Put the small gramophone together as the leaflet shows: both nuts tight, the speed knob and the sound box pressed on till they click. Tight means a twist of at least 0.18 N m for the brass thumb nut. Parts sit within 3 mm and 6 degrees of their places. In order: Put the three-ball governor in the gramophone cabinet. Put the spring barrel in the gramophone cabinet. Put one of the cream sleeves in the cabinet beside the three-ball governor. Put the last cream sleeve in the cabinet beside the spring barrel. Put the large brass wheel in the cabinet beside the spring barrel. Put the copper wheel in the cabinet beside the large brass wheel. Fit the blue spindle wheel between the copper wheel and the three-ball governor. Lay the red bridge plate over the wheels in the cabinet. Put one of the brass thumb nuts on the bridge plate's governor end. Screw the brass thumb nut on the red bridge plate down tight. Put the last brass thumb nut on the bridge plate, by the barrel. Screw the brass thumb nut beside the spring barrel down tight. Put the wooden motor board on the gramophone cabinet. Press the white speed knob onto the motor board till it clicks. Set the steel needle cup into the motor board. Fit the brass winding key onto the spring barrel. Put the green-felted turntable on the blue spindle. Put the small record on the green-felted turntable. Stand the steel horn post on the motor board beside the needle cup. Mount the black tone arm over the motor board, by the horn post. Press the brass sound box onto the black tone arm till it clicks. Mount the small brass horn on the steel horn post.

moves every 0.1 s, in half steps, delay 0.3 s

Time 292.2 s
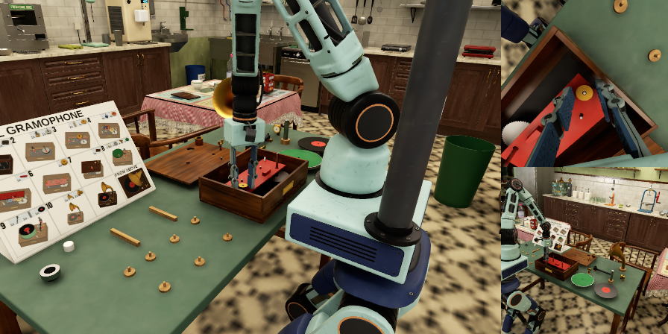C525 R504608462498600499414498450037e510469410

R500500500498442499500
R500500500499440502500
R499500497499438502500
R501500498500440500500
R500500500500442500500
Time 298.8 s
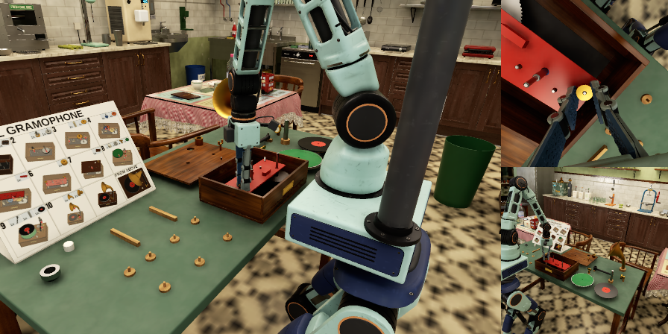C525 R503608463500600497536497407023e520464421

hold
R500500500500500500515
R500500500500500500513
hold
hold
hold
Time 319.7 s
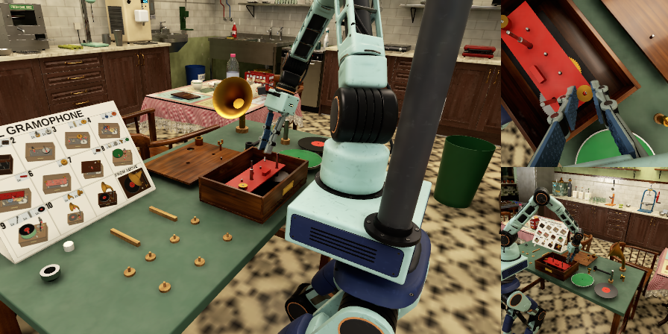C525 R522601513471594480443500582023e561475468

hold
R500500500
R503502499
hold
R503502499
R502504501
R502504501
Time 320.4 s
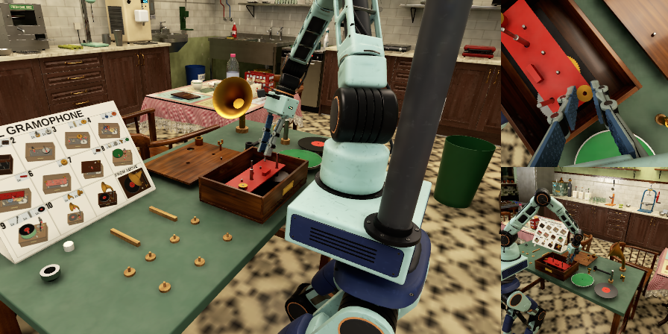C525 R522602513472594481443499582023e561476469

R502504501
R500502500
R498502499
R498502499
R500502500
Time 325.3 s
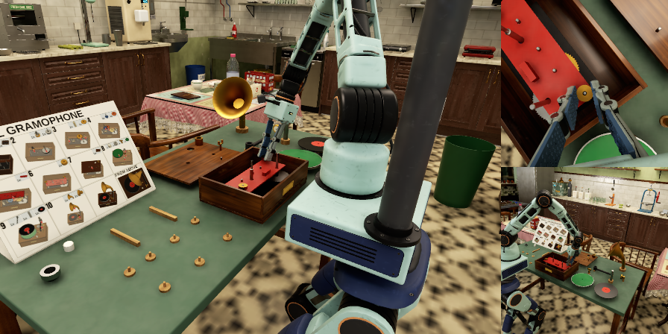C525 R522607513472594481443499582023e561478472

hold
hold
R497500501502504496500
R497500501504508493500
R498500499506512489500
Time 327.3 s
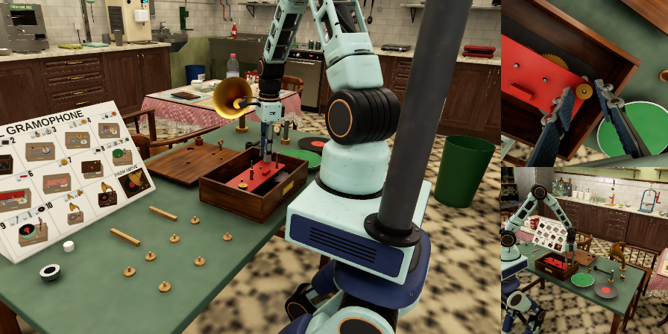C525 R521607513501600502477499597037e540471459

hold
R498500499500500500495
hold
hold
hold
hold
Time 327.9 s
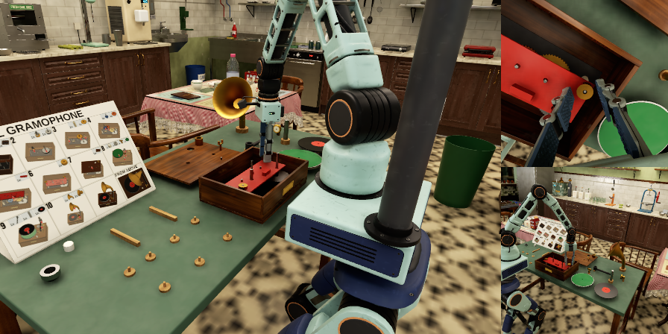C525 R521607513501600502477499597039e540471459

hold
R500500500500500500466
hold
hold
R498500499
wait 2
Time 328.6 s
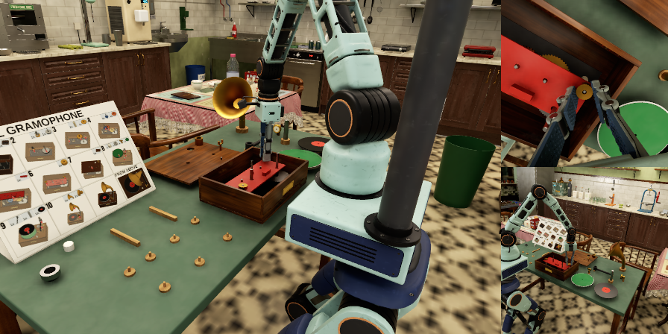C525 R521607513501600502477499597026e540471459

hold
hold
R500500500
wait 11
R500500500500508500500
R500500500500520500500
R500500500500528500500
R500500500500530500500
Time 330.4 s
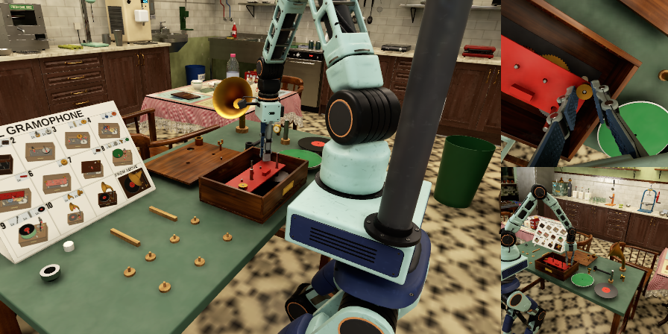C525 R521607513501600502478499598025e540471459

R500500500500530500500
R500500500500530500500
R500500500500530500500
R500500500500530500500
R500500500500530500500
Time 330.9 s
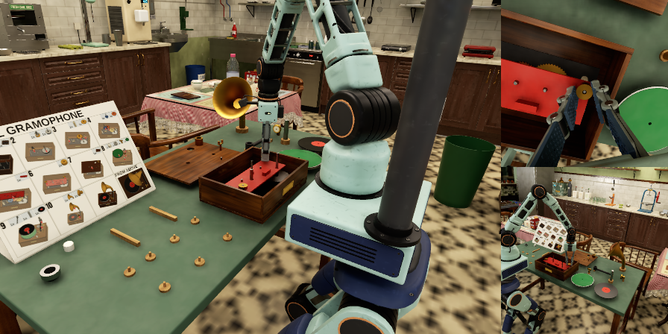C525 R521607513502600501504499600025e538471458

R500500500500530500500
R500500500500530500500
R500500500500530500500
R500500500500530500500
R500500500500530500500
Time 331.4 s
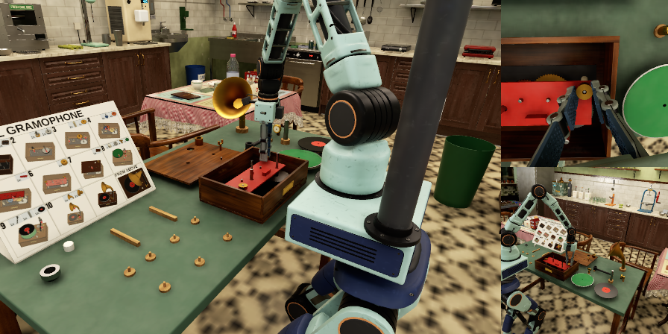C525 R520607513502600501533499594025e535471458

R500500500500530500500
R500500500500530500500
R500500500500530500500
R500500500500530500500
R500500500500522500500
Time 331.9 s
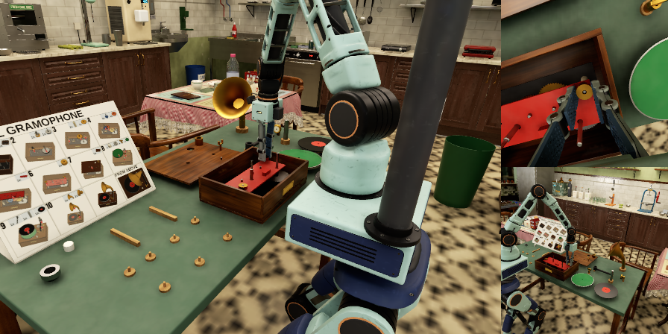C525 R520607513502600500559499581025e533472457

R500500500500510500500
hold
hold
R500500500500518500500
R500500500500550500500
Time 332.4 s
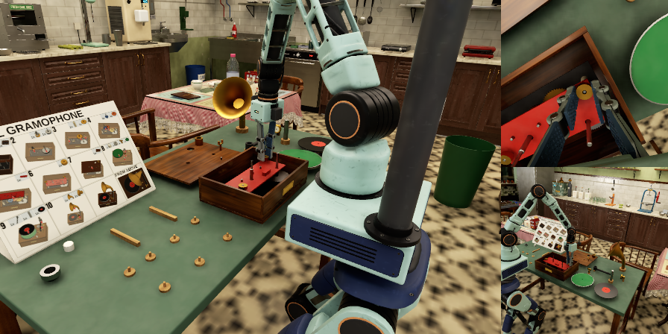C525 R520607513502600500573499569025e531472456

R500500500500570500500
R500500500500576500500
R500500500500576500500
R500500500500576500500
R500500500500578500500
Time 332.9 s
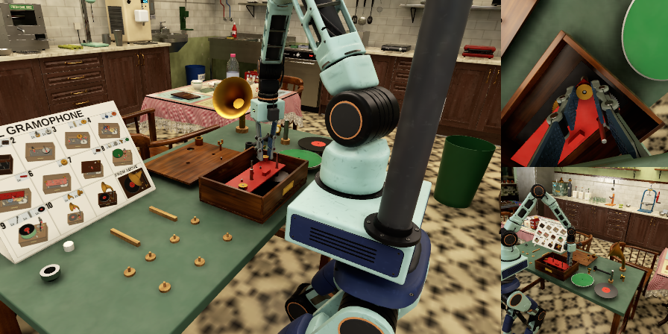C525 R520607513502600499594499535025e528473455

R500500500500576500500
R500500500500576500500
R500500500500576500500
R500500500502576501500
R500500500502578501500
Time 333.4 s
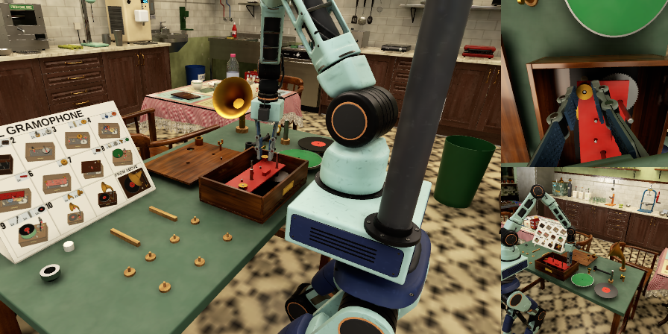C525 R521607514500600498593499462025e522474453

R500500500500578500500
R500500500500576500500
R500500500500576500500
R500500500500578500500
R500500500501576498500
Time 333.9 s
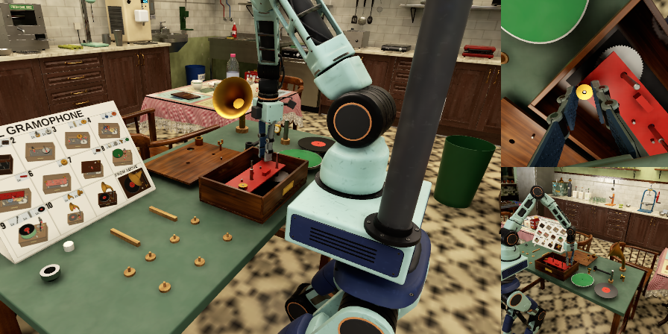C525 R521607514499600498542499409025e515477450

R500500500501576498500
R500500500500578500500
R500500500500576500500
R500500500500576500500
R500500500500578500500
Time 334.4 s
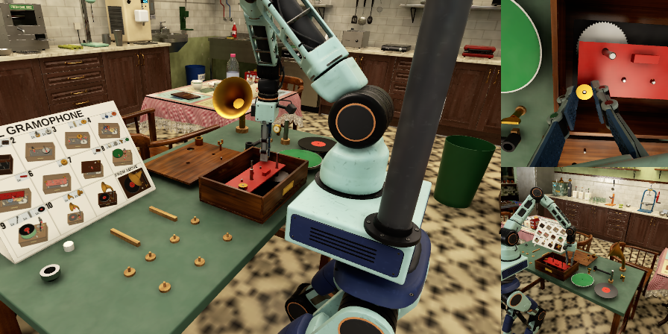C525 R521607514498600499470499405025e508481448

R500500500500578500500
R500500500500576500500
R500500500500578500500
R500500500500576500500
R500500500500578500500
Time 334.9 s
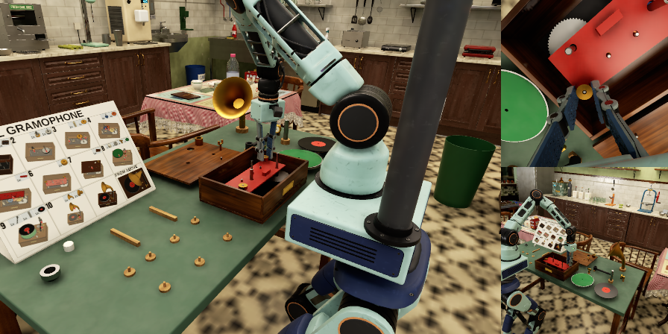C525 R521607513498600501413499450025e501486445

R500500500500560500500
R500500500500528500500
hold
hold
R500500500500500500515
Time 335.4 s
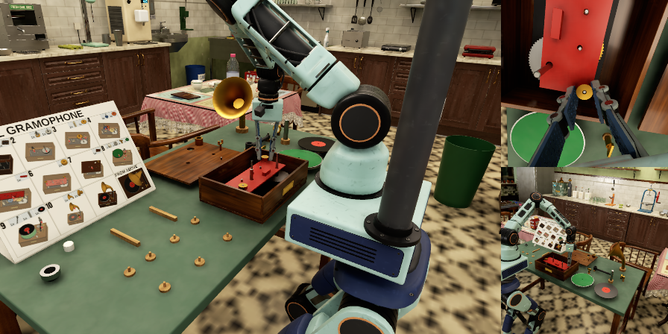C525 R521607513499600502401499511025e495491443

R500500500500500500514
hold
hold
hold
hold
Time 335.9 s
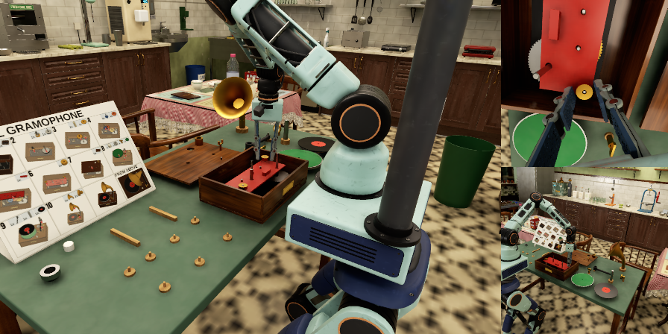C525 R521607513499600502401499512039e495492443

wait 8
R500500500500486500500
R500500500500462500500
R500500500500446500500
R500500500500440500500
R500500500500438500500
R502500501500438500500
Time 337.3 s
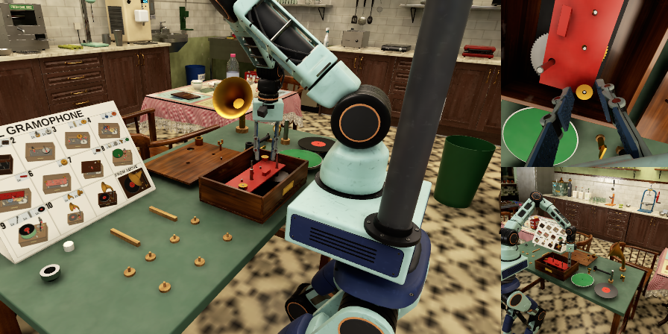C525 R521607513499600502400499493039e496490444

R500498500500440500500
R500500500500442500500
R498500499500442500500
R500500500500440500500
R500500500500440500500
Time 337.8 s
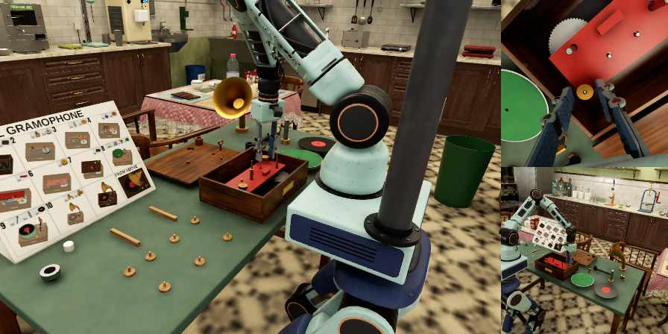C525 R522607513498600501421499439039e502485446

R500500500500440500500
R500500500500440500500
R502500501500440500500
R500500500500440500500
R500498500500442500500
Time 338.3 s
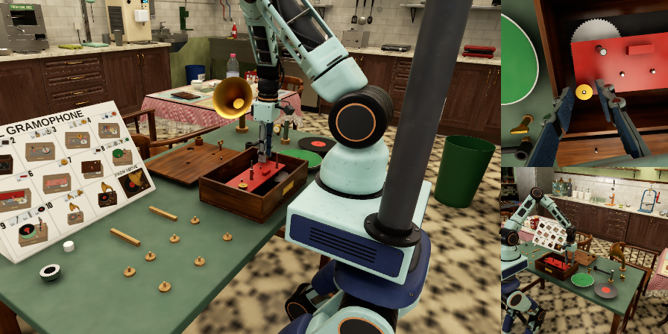C525 R521607514498600500467499406039e508481448

R500500500500442500500
R500500500500440500500
R500500500500438500500
R500500500500440500500
R500500500500442500500
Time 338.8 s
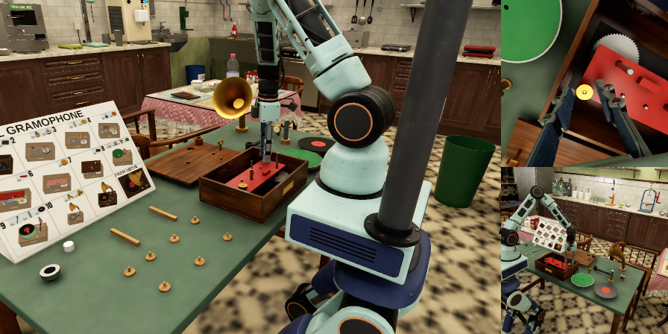C525 R521607514499600499524499403039e514478450

R500500500500440500500
R501500498500440500500
R501498498498440499500
R500500500498440499500
R499500502500440500500
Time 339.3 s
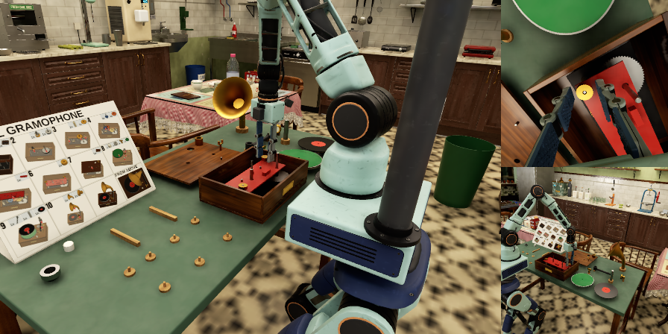C525 R521607514500600498574499433039e519475452

R499500502500442500500
R500500500500454500500
hold
R501500498499496502500
hold
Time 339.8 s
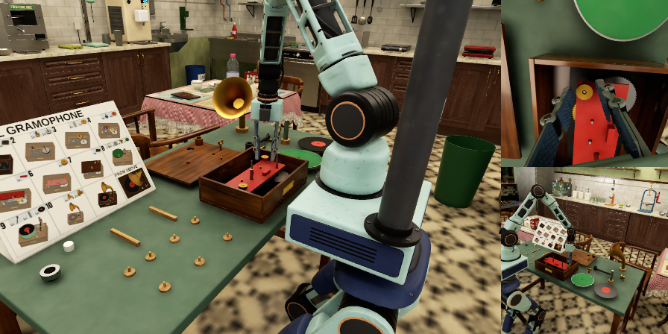C525 R521607514502600498599498483039e525474454

hold
hold
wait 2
R500500500500500500461
hold
hold
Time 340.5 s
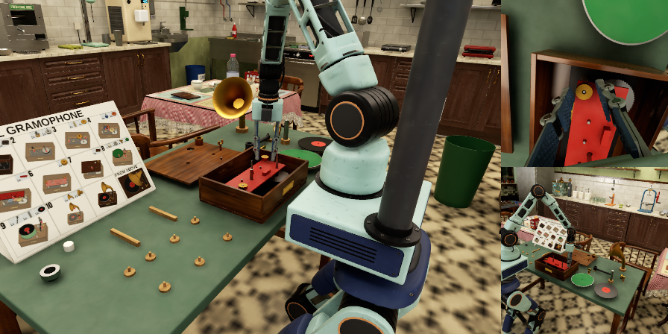C525 R521607514501600498599499488039e526473454

hold
hold
hold
hold
hold
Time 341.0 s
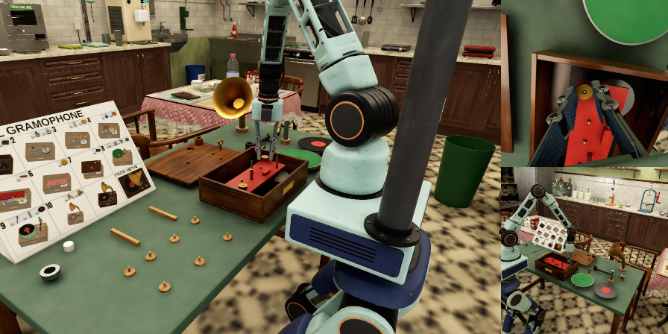C525 R521607514501600498599499488025e526473454

hold
hold
hold
hold
hold
R500500500
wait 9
R500500500501518498500
R500500500500550500500
R500500500500572500500
R500500500500578500500
R500500500500578500500
R500500500500576500500
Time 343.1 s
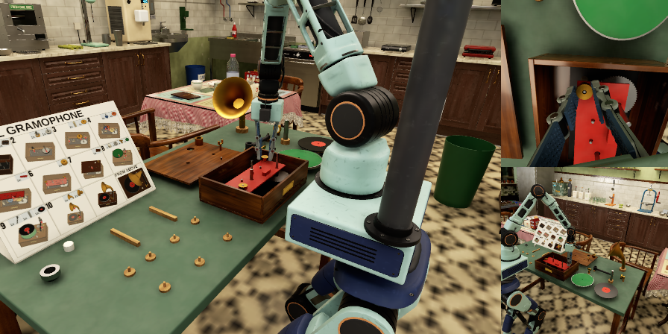C525 R521607514500600498596499471025e525474454

R500500500500578500500
R500500500500578500500
R500500500500578500500
R500500500500578500500
R500500500498578499500
